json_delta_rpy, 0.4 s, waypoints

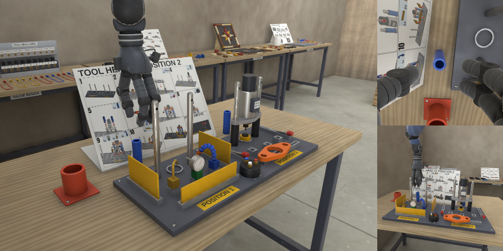R 884 30 961, -1 -1 -100, -98 -18 2, 54, tips 0 -39 177, 15 38 178, -15 38 179. Base. Camera 180 291 1213, 80 -48 -36, -51 -86 0

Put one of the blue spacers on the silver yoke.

{"arm": {"position": {"x": 0.2, "y": 7.7, "z": -44.6}, "rotation": {"roll": 0.3, "pitch": -0.5, "yaw": 0.0}, "thumb": {"thumb_x": 0.0, "thumb_y": 0.3, "thumb_z": 0.0}, "index": {"index_x": 0.0, "index_y": 0.1, "index_z": -0.1}, "middle": {"middle_x": 0.0, "middle_y": -0.4, "middle_z": -0.1}}}
